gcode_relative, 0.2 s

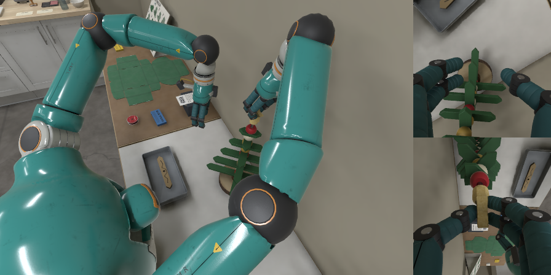R 524 19 1255, -2 28 -96, -100 4 3, 6, tips 0 -12 145, 12 11 146, -12 11 146. L 441 166 1143, -3 -1 -100, 76 65 -3, 45, tips 0 32 145, 12 -31 147, -12 -31 146. Base. Camera 181 -255 1646, 35 52 -78, 85 -53 2

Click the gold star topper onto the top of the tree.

T1 G91 G1 X0.7 Y0.5 Z-4.6 A1.5 B-0.3 C0.1 S0.0
T2 G91 G1 X0.0 Y0.0 Z0.0 A0.0 B0.0 C0.0 S45.5
